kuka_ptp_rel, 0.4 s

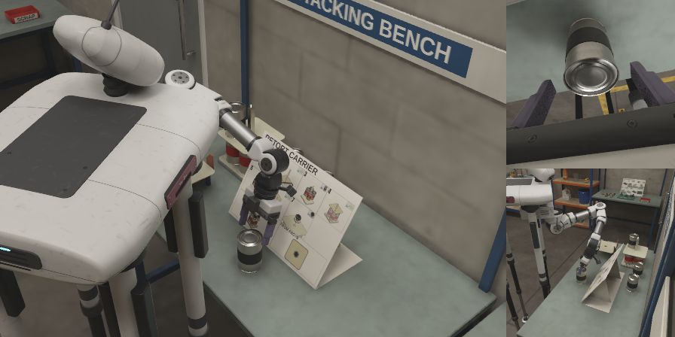R joints -15 103 100 135 70 77 -78, 402 -222 927, -25 18 -95, -58 -81 0, 95. Torso joints 686. Base. Camera -739 -572 2040, 77 24 -60, 29 -96 0

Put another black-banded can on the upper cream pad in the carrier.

PTP_REL {A1 1.19, A2 -2.38, A3 6.17, A4 1.31, A5 6.26, A6 -3.47, A7 -2.21}
